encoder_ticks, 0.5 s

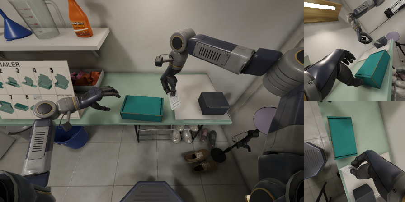R joints 22 103 -94 70 105 -86 9, 509 -96 156, -43 -31 -85, 65 54 -53, 0, tips 15 41 124, 24 52 125, 7 52 125, -10 43 56, -22 42 51. L joints 76 34 -61 99 102 -70 -60, 480 186 130, 36 -58 -73, -39 62 -68, 70, tips 15 -2 125, 21 -88 125, 4 -85 125, -12 -82 121, -28 -82 109. Torso joints 452. Base. Head 0 49. Camera 112 0 560, 66 0 -75, 0 -100 0
2302,3222,983,2845,3238,1069,2145,0,15,41,124,24,52,125,7,52,125,-10,43,56,-22,42,51,2908,2440,1352,3176,3205,1254,1362,70,15,-2,125,21,-88,125,4,-85,125,-12,-82,121,-28,-82,109,452,0,0,2048,2048,2603

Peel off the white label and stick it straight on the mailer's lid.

2260,3228,961,2835,3240,1090,2416,0,17,52,120,22,48,123,6,48,123,-10,43,56,-21,41,52,2907,2441,1353,3176,3206,1254,1363,56,15,-6,125,21,-79,125,4,-75,125,-13,-73,121,-28,-75,109,451,0,0,2048,2048,2603
